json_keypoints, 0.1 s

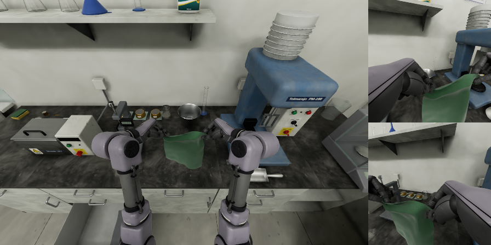R 605 -78 1176, 15 64 -75, 98 0 19, 0, tips 13 40 124, 21 50 126, 5 46 125, -12 43 55, -28 40 51. L 606 72 1176, 15 -65 -75, -98 0 -20, 0, tips 11 -48 124, 21 -49 125, 5 -55 127, -12 -43 55, -28 -40 51. Base. Head 0 46. Camera 241 0 1625, 70 0 -72, 0 -100 0
{"right": {"points": [587.8, -155.2, 1266.4, 595.7, -78.0, 1174.3, 615.3, -78.0, 1178.1], "thumb": [12.9, 39.9, 124.1], "index": [20.7, 50.2, 125.6], "middle": [5.0, 45.9, 124.9], "ring": [-11.8, 42.8, 55.5], "little": [-27.7, 40.1, 51.0]}, "left": {"points": [587.8, 149.8, 1265.3, 596.3, 72.3, 1173.6, 615.9, 72.2, 1177.6], "thumb": [10.9, -47.7, 123.7], "index": [20.6, -49.0, 125.2], "middle": [5.0, -54.6, 127.3], "ring": [-11.8, -42.8, 55.3], "little": [-27.7, -40.2, 51.1]}, "base": [0.0, 0.0, 0.000], "head": [0.001, 0.799]}

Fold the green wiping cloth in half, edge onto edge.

{"right": {"points": [588.5, -156.0, 1266.5, 596.4, -78.5, 1174.7, 616.0, -78.6, 1178.5], "thumb": [21.8, 82.6, 97.9], "index": [18.6, 25.0, 112.5], "middle": [5.0, 25.8, 110.8], "ring": [-11.7, 42.8, 55.4], "little": [-27.5, 40.2, 50.9]}, "left": {"points": [588.4, 151.1, 1265.0, 597.2, 73.8, 1173.1, 616.8, 73.8, 1177.1], "thumb": [22.0, -89.3, 97.1], "index": [18.7, -25.3, 112.5], "middle": [5.0, -30.6, 111.2], "ring": [-11.6, -42.6, 55.6], "little": [-27.4, -39.7, 51.4]}}
